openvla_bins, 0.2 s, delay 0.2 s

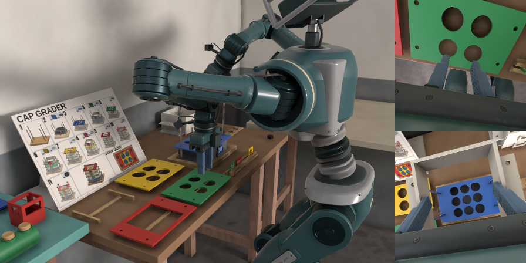R 25 -146 1451, -49 69 53, 50 -28 82, 104. L 24 110 1227, 1 95 32, 50 -28 82, 37. Base. Camera 584, 0 -95 -32

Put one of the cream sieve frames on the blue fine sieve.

128 132 130 128 128 128 249 128 128 128 128 128 128 86 128 128 128
